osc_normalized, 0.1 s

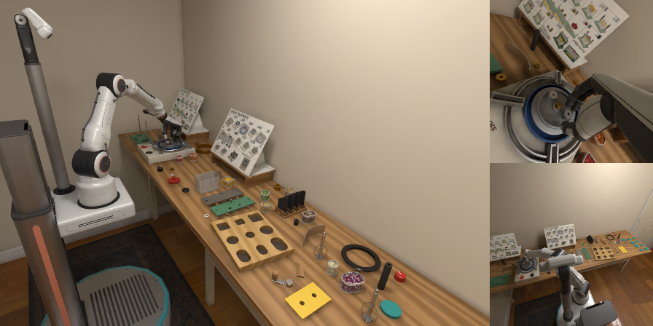R 588 477 102, 1 0 -100, 93 37 1, 37, tips 21 37 177, 34 95 178, 9 96 178, -14 57 94, -30 55 84. Base. Camera -34 -1216 748, 54 73 -41, 82 -57 5

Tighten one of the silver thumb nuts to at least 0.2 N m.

[-0.003, -0.002, -0.006, 0.000, 0.000, 0.000, 0.45, 0.000, 0.000, 0.000, 0.000, 0.000, 0.000, 0.000, 0.000, 0.000, 0.000, 0.000, 0.000, 0.000, 0.000, 0.000, 0.000, 0.000, 0.000]
